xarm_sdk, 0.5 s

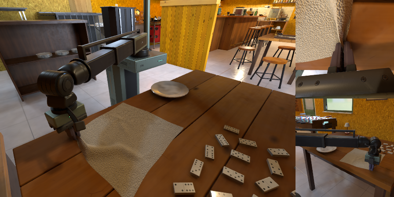R 478 -676 13, 0 0 -100, 20 -98 0, 4. Camera 906 -750 359, -62 61 -50, 70 71 1
arm.set_servo_cartesian([478.0, -676.2, 13.1, 179.7, 0.0, 11.3])
arm.set_gripper_position(34)

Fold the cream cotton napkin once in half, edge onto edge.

arm.set_servo_cartesian([478.0, -672.9, 14.3, 170.5, 0.1, 11.3])
arm.set_gripper_position(0)
